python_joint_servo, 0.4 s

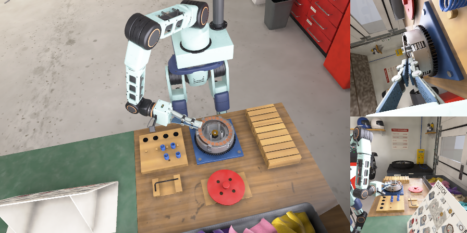R joints 35 64 -17 111 78 97 -88, 425 -73 92, 48 86 -16, -8 -14 -99, 2. Torso joints 430. Base. Camera 1024 -134 903, -63 -2 -77, 13 98 -13
arm.servo_j([0.607, 1.124, -0.297, 1.942, 1.355, 1.687, -1.540])
arm.gripper.move(0.002)
torso.move(0.430)
base.move(0.000, 0.000, 0.000)

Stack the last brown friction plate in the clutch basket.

arm.servo_j([0.619, 1.126, -0.303, 1.932, 1.338, 1.698, -1.539])
arm.gripper.move(0.017)
